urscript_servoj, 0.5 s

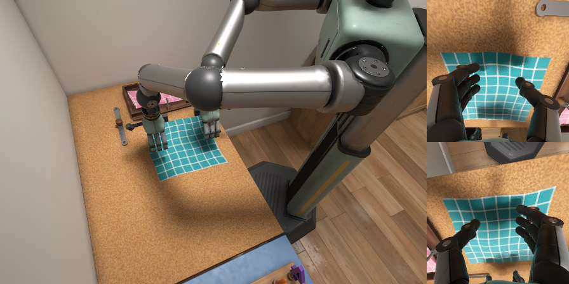R joints 86 -9 -112 79 -69 0 54, 449 108 76, 0 -1 -100, -57 82 -1, 65, tips 0 -42 145, 23 41 147, 0 41 147, -23 41 147. L joints 92 24 -124 68 -59 13 -98, 624 226 77, 0 0 -100, 56 -83 0, 65, tips 0 42 145, 23 -40 147, 0 -41 147, -23 -41 147. Torso joints 793. Base. Camera 310 762 903, 10 -58 -81, -96 -26 7
servoj([1.4976, -0.1590, -1.9493, 1.3712, -1.2012, -0.0047, 0.9404]) # right
rq_move(123) # right
set_thumb([0.000, -0.042, 0.145]) # right
set_index([0.023, 0.041, 0.147]) # right
set_middle([0.000, 0.041, 0.147]) # right
set_ring([-0.023, 0.041, 0.147]) # right
servoj([1.6014, 0.4116, -2.1599, 1.1948, -1.0321, 0.2284, -1.7031]) # left
rq_move(124) # left
set_thumb([0.000, 0.042, 0.145]) # left
set_index([0.023, -0.040, 0.147]) # left
set_middle([0.000, -0.041, 0.147]) # left
set_ring([-0.023, -0.041, 0.147]) # left
set_torso([0.793])
set_base([0.000, 0.000, 0.0000])

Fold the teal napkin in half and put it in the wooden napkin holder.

servoj([1.3992, -0.1910, -2.0436, 1.2546, -1.0958, -0.0293, 0.8656]) # right
rq_move(122) # right
set_index([0.023, 0.040, 0.147]) # right
set_middle([0.000, 0.040, 0.147]) # right
servoj([1.4770, 0.3512, -2.1859, 1.0595, -0.9523, 0.2213, -1.7290]) # left
rq_move(122) # left
set_base([0.000, 0.000, 0.0005])
